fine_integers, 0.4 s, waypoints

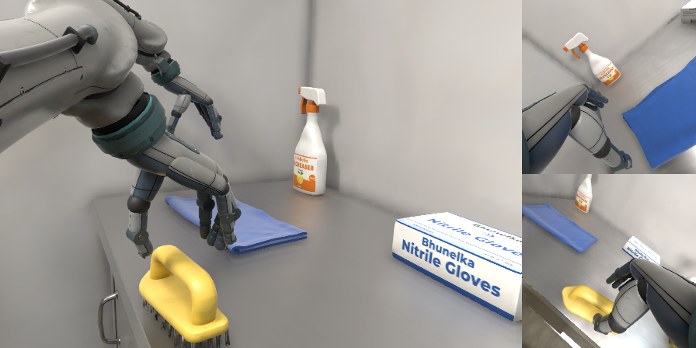R 449 -60 107, -4 17 -99, 96 27 1, 60, tips 15 10 122, 21 85 123, 4 85 123, -13 86 120, -27 87 105. L 571 426 158, 0 0 -100, -99 -17 0, 93, tips 14 10 122, 21 -103 119, 4 -104 123, -13 -105 119, -28 -102 98. Camera 378 -497 276, 35 91 -21, 94 -35 3
44923,-6003,10707,-18120,-23942,-1631,5997,1454,1018,12206,2119,8516,12316,376,8516,12289,-1271,8555,11980,-2749,8665,10504,57062,42640,15756,-24022,20240,62,9310,1447,1017,12201,2119,-10301,11919,376,-10447,12331,-1263,-10516,11930,-2841,-10157,9839

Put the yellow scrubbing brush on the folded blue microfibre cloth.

44858,-6020,6352,-18118,-23942,-1646,5999,1458,997,12204,2114,8511,12317,380,8535,12291,-1268,8574,11979,-2743,8679,10487,57060,42618,15766,-24020,20238,66,9310,1457,1009,12205,2114,-10318,11901,383,-10469,12327,-1257,-10496,11941,-2832,-10142,9828
